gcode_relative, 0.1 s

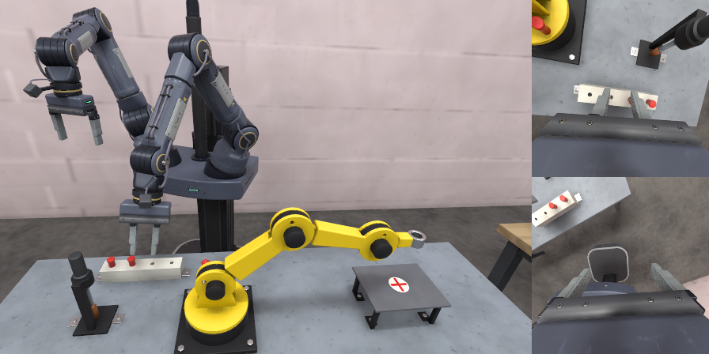R 381 -173 309, 0 0 -100, 0 -100 0, 110. L 542 107 105, 35 0 -94, 41 -90 15, 36. Base. Camera 1002 503 593, -87 -18 -45, -23 97 5

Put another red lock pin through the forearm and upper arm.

T2 G91 G1 X-0.1 Y-8.0 Z-0.9 A0.1 B3.6 C-1.6 S36.4
